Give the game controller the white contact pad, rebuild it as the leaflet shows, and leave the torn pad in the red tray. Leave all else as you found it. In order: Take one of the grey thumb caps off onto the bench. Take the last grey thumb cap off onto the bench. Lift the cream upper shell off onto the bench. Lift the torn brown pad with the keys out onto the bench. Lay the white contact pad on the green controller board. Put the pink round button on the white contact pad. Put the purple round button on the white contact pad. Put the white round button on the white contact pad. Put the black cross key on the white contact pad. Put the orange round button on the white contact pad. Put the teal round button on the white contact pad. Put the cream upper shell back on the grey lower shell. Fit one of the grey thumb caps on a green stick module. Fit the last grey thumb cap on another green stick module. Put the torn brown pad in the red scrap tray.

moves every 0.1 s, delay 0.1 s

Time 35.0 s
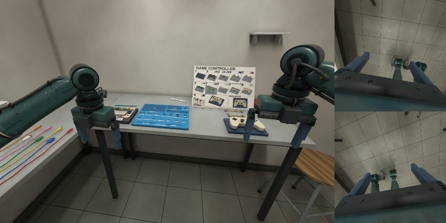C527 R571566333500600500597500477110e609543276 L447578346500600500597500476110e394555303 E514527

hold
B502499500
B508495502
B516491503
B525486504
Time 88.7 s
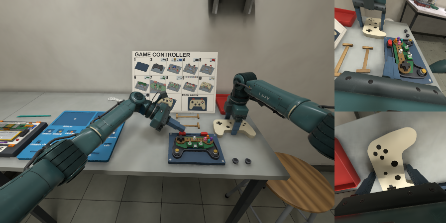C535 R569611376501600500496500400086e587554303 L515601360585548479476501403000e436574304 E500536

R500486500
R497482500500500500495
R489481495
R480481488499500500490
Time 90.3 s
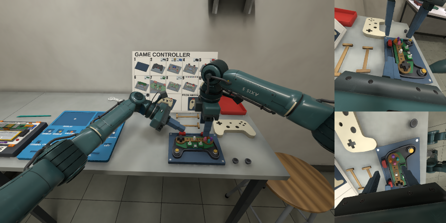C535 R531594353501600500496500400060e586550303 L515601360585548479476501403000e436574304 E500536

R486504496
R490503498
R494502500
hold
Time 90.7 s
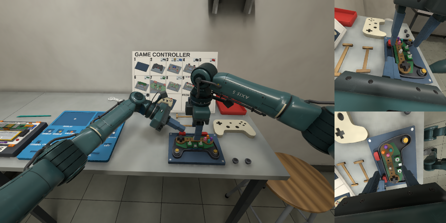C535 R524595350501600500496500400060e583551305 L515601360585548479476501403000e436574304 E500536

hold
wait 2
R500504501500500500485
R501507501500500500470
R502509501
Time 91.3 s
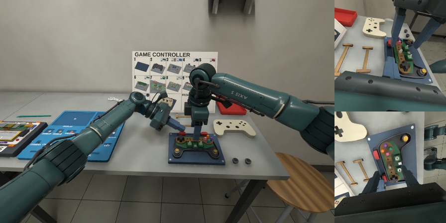C535 R524596351501600500496500400059e582551305 L515601360585548479476501403000e436574304 E500536

R502510500500500500478
R502510500
R501508501500500500495
R500507501
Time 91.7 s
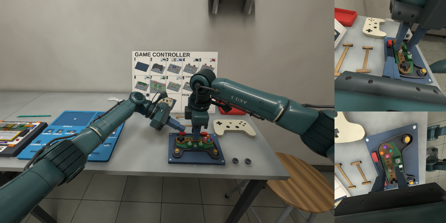C535 R524600350501600500496500400028e583553304 L515601360585548479476501403000e436574304 E500536

R500507500
hold
hold
hold
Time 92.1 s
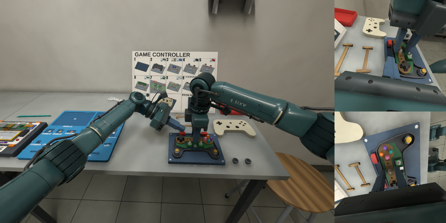C535 R525602350501600500496500400027e583554304 L515601360585548479476501403000e436574304 E500536

R500502500
R500503501
R501505501
R500506501
R500505500
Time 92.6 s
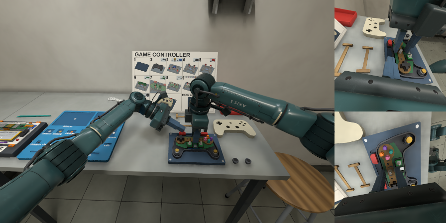C535 R525603351501600500496500400027e583555304 L515601360585548479476501403000e436574304 E500536

R500504500
R500504500
hold
R500503501
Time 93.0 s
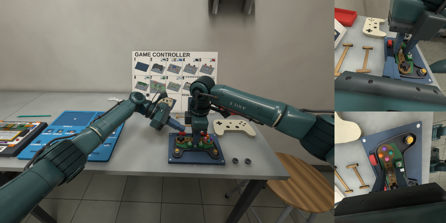C535 R525605350501600500496500400027e583556304 L515601360585548479476501403000e436574304 E500536

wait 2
R500503500500500500496
hold
R500503501500500500496
hold
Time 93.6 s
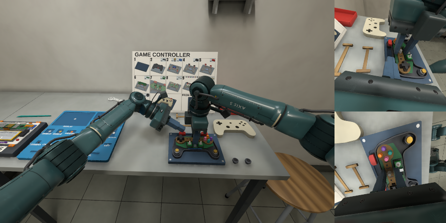C535 R525605350501600500496500400021e583556304 L515601360585548479476501403000e436574304 E500536

R500503501500500500496
hold
hold
hold
R500503501500500500496
hold
R500503501500500500505
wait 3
R500502501
R500501501
R500500501
R500499501
R500498501
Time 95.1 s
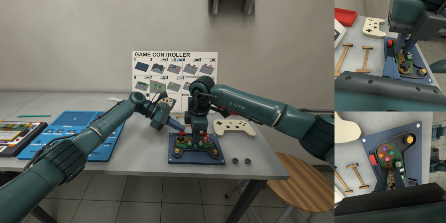C535 R525605350501600499496499400019e583555304 L515601360585548479476501403000e436574304 E500536

hold
R500499501
hold
hold
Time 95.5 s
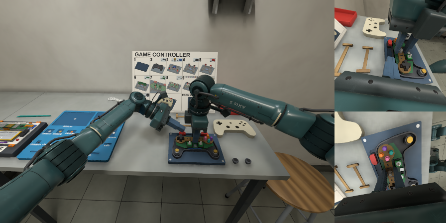C535 R525604351501600500496500400019e583555304 L515601360585548479476501403000e436574304 E500536

hold
R500499500
R500498501
R500497501
R500497501
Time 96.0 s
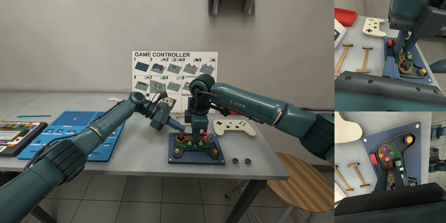C535 R525603351501600500496500400019e583555304 L515601360585548479476501403000e436574304 E500536

R500496501
R500496500
R500496500
R500494500
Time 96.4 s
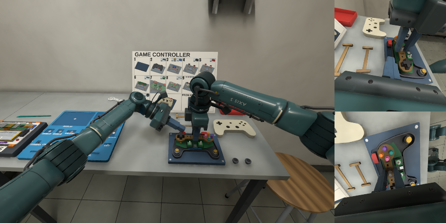C535 R524601351501600500496500400019e583554304 L515601360585548479476501403000e436574304 E500536

R500493500
R500492501
R501494501
R501496501
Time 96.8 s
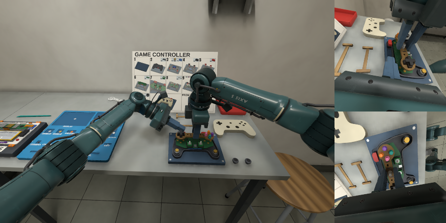C535 R524598351501600500496500400019e583552304 L515601360585548479476501403000e436574304 E500536

R500498501
hold
hold
hold
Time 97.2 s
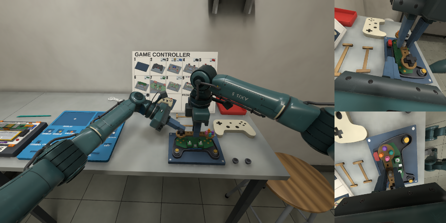C535 R525597351501600500496500400019e583552305 L515601360585548479476501403000e436574304 E500536

R505500500 L499505500
R509499500 L498502500
R513498500 L498497499
R515498499 L497493499
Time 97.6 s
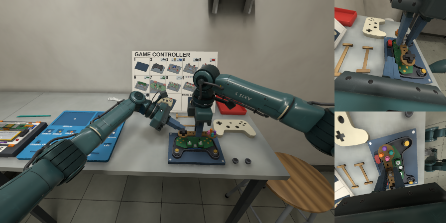C535 R528596350501600500496500400019e585551303 L515600360585549479476501403000e435574304 E500536

R519499497 L497489499
R522500496 L496488500
R525501496 L487487501e489492502
R527502496 L477485502
